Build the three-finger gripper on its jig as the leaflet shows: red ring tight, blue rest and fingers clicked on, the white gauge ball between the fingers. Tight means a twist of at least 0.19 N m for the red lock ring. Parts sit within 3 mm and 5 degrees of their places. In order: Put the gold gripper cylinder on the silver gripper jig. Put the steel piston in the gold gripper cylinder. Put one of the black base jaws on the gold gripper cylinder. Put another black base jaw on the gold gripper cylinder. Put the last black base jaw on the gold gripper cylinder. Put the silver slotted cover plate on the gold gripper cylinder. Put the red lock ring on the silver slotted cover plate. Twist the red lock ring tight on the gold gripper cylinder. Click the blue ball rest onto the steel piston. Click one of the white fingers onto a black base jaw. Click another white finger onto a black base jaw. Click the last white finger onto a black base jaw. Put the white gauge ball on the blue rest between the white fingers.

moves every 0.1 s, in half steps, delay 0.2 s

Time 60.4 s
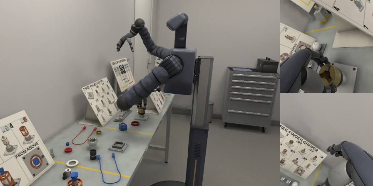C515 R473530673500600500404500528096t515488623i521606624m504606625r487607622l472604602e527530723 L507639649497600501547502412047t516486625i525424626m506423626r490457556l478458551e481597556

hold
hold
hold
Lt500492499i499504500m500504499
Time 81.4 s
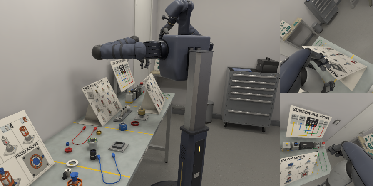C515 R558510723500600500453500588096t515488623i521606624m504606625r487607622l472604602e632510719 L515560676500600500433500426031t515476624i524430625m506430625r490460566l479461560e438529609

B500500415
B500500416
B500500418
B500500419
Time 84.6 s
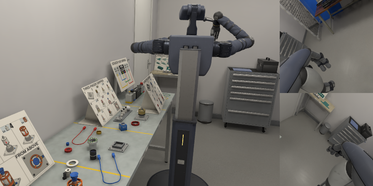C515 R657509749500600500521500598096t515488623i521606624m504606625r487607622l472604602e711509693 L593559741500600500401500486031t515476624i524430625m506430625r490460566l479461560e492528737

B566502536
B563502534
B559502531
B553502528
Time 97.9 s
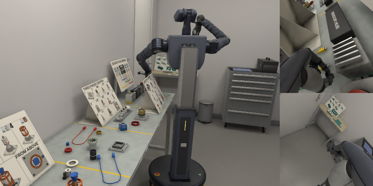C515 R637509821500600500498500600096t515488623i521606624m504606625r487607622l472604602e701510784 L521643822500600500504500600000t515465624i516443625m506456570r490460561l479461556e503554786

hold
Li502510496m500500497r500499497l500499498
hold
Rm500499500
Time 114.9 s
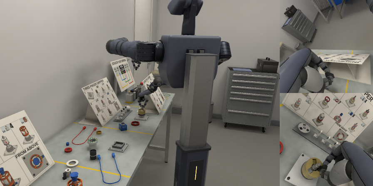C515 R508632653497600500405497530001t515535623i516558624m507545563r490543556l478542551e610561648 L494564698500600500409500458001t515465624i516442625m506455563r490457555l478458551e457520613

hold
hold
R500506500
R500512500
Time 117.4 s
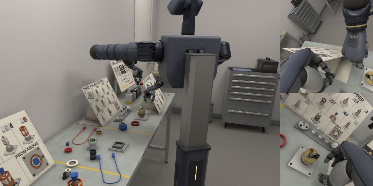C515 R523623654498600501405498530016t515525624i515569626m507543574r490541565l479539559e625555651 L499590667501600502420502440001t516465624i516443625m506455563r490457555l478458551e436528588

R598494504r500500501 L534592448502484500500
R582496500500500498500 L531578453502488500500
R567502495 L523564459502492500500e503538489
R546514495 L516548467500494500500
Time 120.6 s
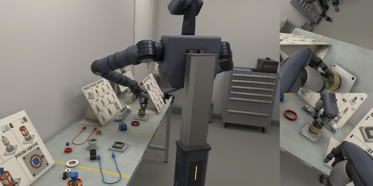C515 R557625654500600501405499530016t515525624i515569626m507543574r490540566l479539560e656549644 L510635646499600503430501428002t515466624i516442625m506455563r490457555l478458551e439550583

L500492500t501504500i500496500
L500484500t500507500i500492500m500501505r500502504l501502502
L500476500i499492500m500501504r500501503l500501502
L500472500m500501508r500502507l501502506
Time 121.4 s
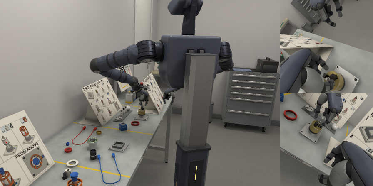C515 R557625654500600501405499530016t515525624i515569626m507543574r490540566l479539560e656549644 L510627646499600503431501428016t515475624i515431625m506456570r490459562l479461556e437546582

L483490475498446500500m500500502r500500502e494528458
L475494465500436500500m500500502r500500502l500500501e496530452
L469498458502432500500m500500502e497532449
L467502453502430500500r500500502e501530454
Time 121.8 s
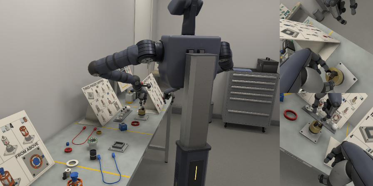C515 R557625654500600501405499530016t515525624i515569626m507543574r490540566l479539560e656549644 L507625642498600501456500410016t515475624i515431625m506456572r490459564l478461559e436550576

L466506449500432500500
L463508445500432500500
L462510441500432500500
L462510439498432500500
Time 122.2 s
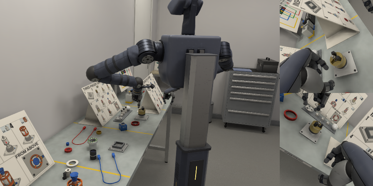C515 R557625654500600501405499530016t515525624i515569626m507543574r490540566l479539560e656549644 L500625632498600501505501400016t515475624i515431625m507457574r490459566l478461559e435556566

L461510438498430500500
L461510434498430500500e508520482
L460510432498432500500e508516482
L460510430498432500500e506514476
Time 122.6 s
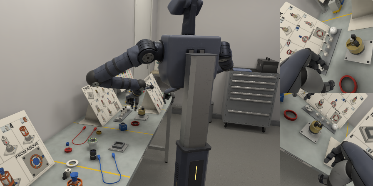C515 R557625654500600501405499530016t515525624i515569626m507543574r490540566l479539560e656549644 L491627619499600500555501416016t515475624i515431625m507457574r490459566l478461559e437561558

L459510426498432500500e505510472
L458510424498432500500
L458508422498432500500
L459508420496432501500
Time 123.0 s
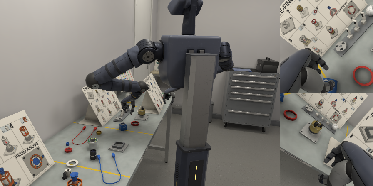C515 R557625654500600501405499530016t515525624i515569626m507543574r490540566l479539560e656549644 L482629604499600500589501454016t515475624i515431625m507457574r490459566l478461559e437564553

L459506418496432501500
L456506414498430500500
L455506412500430498500e481456459
L458504414500434498500
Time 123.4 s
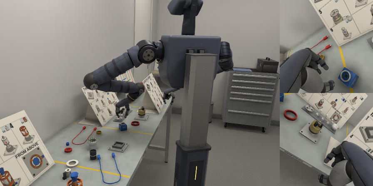C515 R557625654500600501405499530016t515525624i515569626m507543574r490540566l479539560e656549644 L472630587499600499600501503016t515475624i515431625m507457574r490459566l478461559e437563544

L466500430498448500500
L477500450498464500500e493470471
L484502461500472498500e505486462
L484502461500474498500e513494445
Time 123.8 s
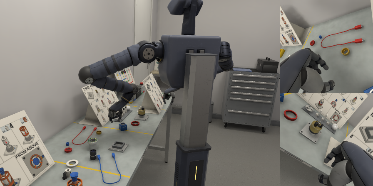C515 R557625654500600501405500530016t515525624i515569626m507543574r490540566l479539560e656549644 L464630569500600499588500547016t515475624i515431625m507457574r490459566l478461559e433551534

L483502459498474500500e517500438
L480500455498470500500e522498431
L478500452500468500500e527494427
L475500451500468502500e528490431
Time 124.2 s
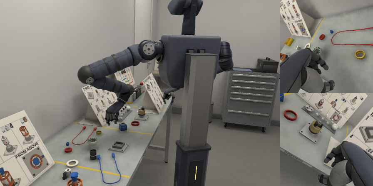C515 R557625654500600501405499530016t515525624i515569626m507543574r490540566l479539560e656549644 L460631562501600498578500562016t515475624i515431625m507457574r490459566l478461559e435550525

L477500448500468502500e532488430
L471500435500460500500e541482419
L464500416500450500500e562482404
L457498402500442502500e597498387
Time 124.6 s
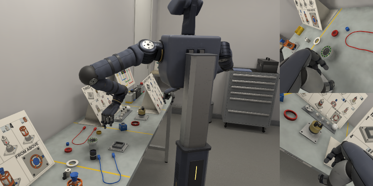C515 R557625654500600501405499530016t515525624i515569626m507543574r490540566l479539560e656549644 L455631551502600499561500580016t515475624i515431625m507457574r490459566l478461559e440548510

L452496391499440502500e633524388
L452498382499438502500e644538410
L456500381499440502500e638552442
L454500382499442502500e623562471
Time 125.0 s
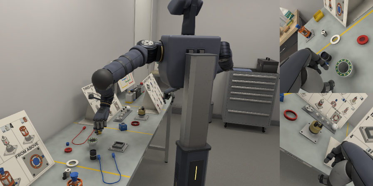C515 R557625654500600501405500530016t515525624i515569626m507543574r490540566l479539560e656549644 L445630529502600500521500598016t515475624i515431625m507457574r490459566l478461559e461548487

L456502383499444502500e594562495
L458506383499446502500e552538503
L458508383500450500500e516514504
L456508385500452500500e493504504
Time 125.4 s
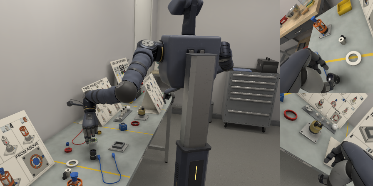C515 R557625654500600501405499530016t515525624i515569626m507543574r490540566l479539560e656549644 L436630503501600500478500597016t515475624i515431625m507457574r490459566l478461559e486559478

L457512387499452502500e477504508
L461514394499454502500e468504512
L467518409499460502500
L474522430498468500500
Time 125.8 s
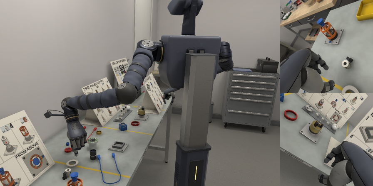C515 R557625654500600501405499530016t515525624i515569626m507543574r490540566l479539560e656549644 L426632477501600501444500583016t515475624i515431625m507457574r490459566l478461559e486561479

R500500500 L480528453498474500500
L487526474499480502500
L494514491499490502500
hold
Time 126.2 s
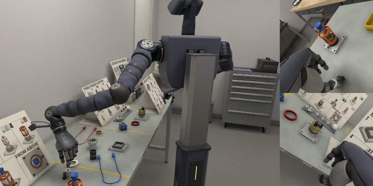C515 R557625654500600501405500530016t515525624i515569626m507543574r490540566l479539560e656549644 L421638463500600501425500566016t515475624i515431625m507457574r490459566l478461559e477563484

hold
hold
hold
L495520503t500502500i500498500
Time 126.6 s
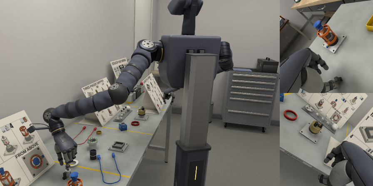C515 R557625654500600501405499530016t515525624i515569626m507543574r490540566l479539560e656549644 L421638462500600500424500565016t515475624i515431625m507457574r490459566l478461559e477563485

L493538506
L495542505t500502500
L497534503
L500528500
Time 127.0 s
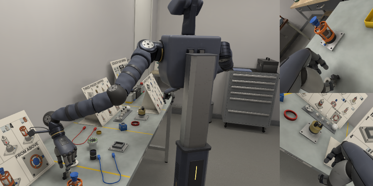C515 R557625654500600501405499530016t515525624i515569626m507543574r490540566l479539560e656549644 L420645463500600500424500565018t515477624i515430625m507456574r490459566l478461559e474566488

L502522500
L502512501
hold
L500500500
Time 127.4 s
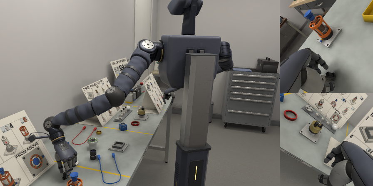C515 R557625654500600501405499530016t515525624i515569626m507543574r490540566l479539560e656549644 L420649463500600500424500565019t515477624i515429625m507456574r490459566l478461559e473568490

hold
hold
L500500498500502500500
hold
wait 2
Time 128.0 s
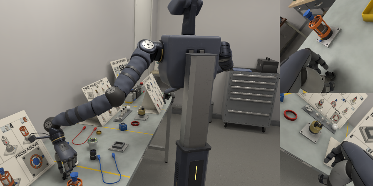C515 R557625654500600501405499530016t515525624i515569626m507543574r490540566l479539560e656549644 L420649463500600500425500566019t515477624i515429625m507456574r490459566l478461559e473568490

Lt500492500i500507500
Lt500488500i500511500
Lt500489500i500511500
Lt500499500i500502500
Lt501495499i501505499m500500499r500500499l501499499
Lt500497500i500504500m499500500l501500500
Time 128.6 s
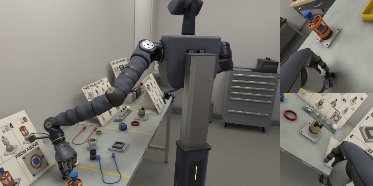C515 R557625654500600501405499530016t515525624i515569626m507543574r490540566l479539560e656549644 L420649463500600500425500566005t515467624i515439625m507456574r490459566l478461559e473568490

L500496500t500497500r500501500
L500492500t500501500i500501500m500500501l500500501
L500486500t501496498i501505498m500500499r500500499l500500499
L500478500t501491497i501508497m500500497r500500497l500500498
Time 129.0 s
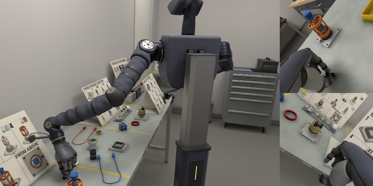C515 R557625654500600501405500530016t515525624i515569626m507543574r490540566l479539560e656549644 L420649463500600500425500566002t515466624i516441626m506456574r490460566l479461559e473568490

L500472500t501489497i501509497
L500468500t501489497i502509497m500500497r500500497l501500497
L500474500i502510497m500500497r500500497
Lm500500497l501499497
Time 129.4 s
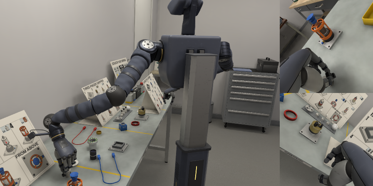C515 R557625654500600501405500530016t515525624i515569626m507543574r490540566l479539560e656549644 L420645463500600500425500566001t515465624i516442625m506456572r490460564l479461558e474566488

L500496500i501510496m500500497r500500497
hold
Lm500500497r500500497l500500498
L503490505500508500500
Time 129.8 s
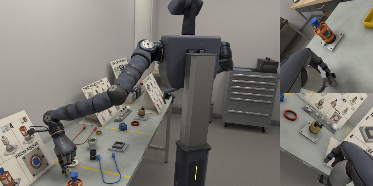C515 R557625654500600501405499530016t515525624i515569626m507543574r490540566l479539560e656549644 L420641463500600500425500566000t515465624i516442625m506456568r491460561l479460554e475565487

L506474517500522500500
L516462539500538498500m500500497r499499499l500499499e541474465
L529460567500552498500e558482467
L538464592500560500500e566498477
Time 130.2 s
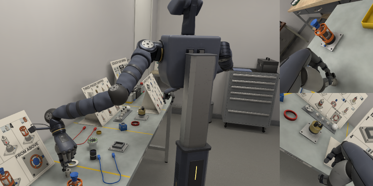C515 R557625654500600501405500530016t515525624i515569626m507543574r490540566l479539560e656549644 L420639465500600500430500571000t515465624i516443625m506456566r491460558l479460552e478564485

L543470607500562500500m500499499r500499499l500499499e558500483
L547478614500564498500e551508491
L546484616500564500500e538506496
L546490616502564500500r500498499e532512502
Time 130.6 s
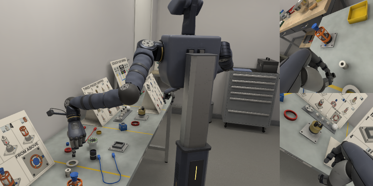C515 R557625654500600501405499530016t515525624i515569626m507543574r490540566l479539560e656549644 L428631483500600499466501594001t515465624i516442625m506456563r490459557l479459552e491561479

L548492616501562498500e520514505
L548492616500562500500e500506502
L546494616500564500500e478496502
L548496616500564500500e462498505
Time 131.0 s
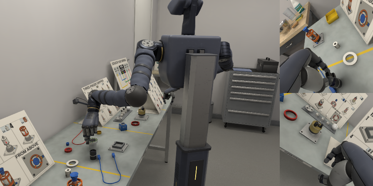C515 R557625654500600501405500530016t515525624i515569626m507543574r490540566l479539560e656549644 L439628508500600498513502599001t515465624i516442625m506455563r490458556l478459551e498564479

L548496616502564500500e450504515
L548496616502564500500e440510523
L550496615500564500500e433520536
L549496613500566498500e429526547
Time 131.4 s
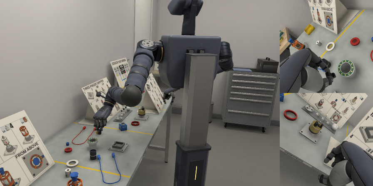C515 R557625654500600501405500530016t515525624i515569626m507543574r490540566l479539560e656549644 L449627533498600498558503582001t515465624i516443625m506455563r490457556l478459551e490564480

L549496613501566498500e432530556
L549496613502566500500e436534566
L551496613500568500500e442538574
L551494611500568500500e452538578
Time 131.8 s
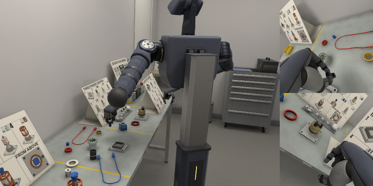C515 R557625654500600501405500530016t515525624i515569626m507543574r490540566l479539560e656549644 L462626561498600499592503539001t515465624i516443625m506455563r490457556l478459551e472572494

L549494611501568498500e460536578
L549494611501568498500e468534578
L551492611500568500500e475530581
L551492613502568500500e477526582
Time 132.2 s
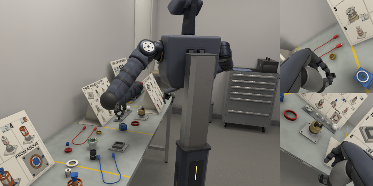C515 R557625654500600501405500530016t515525624i515569626m507543574r490540566l479539560e656549644 L471624582497600500600503495001t515465624i516443625m506455563r490457556l478459551e465578507

L551492613501568498500e481522581
L551492613501566498500e486520582
L554490614501564498500e489516585
L554492614501562498500e493512588
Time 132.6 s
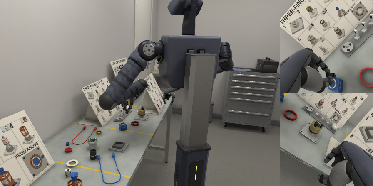C515 R557625654500600501405500530016t515525624i515569626m507543574r490540566l479539560e656549644 L483623606497600501585504447001t515465624i516443625m506455563r490457556l478459551e460584525

L552494615502558500500e500510589
L547498606501548498500e507510583
L541502591501538498500e510508572
L533504574501528498500e513506559
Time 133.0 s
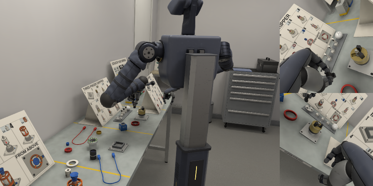C515 R557625654500600501405500531016t515525624i515569626m507543574r490540566l479539560e656549644 L495621633497600503549504413001t515465624i516443625m506455563r490457556l478459551e460588549

L525506558501518498500e514504546
L516504539501510498500
L508502516
L501500504
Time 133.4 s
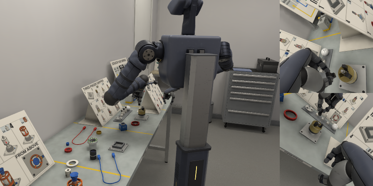C515 R557625654500600501405500530016t515525624i515569626m507543574r490540566l479539560e656549644 L502622646498600503533504406001t515465624i516443625m506455563r490457556l478459551e462589558

hold
hold
L501514498498502500500
L501528498498504500500
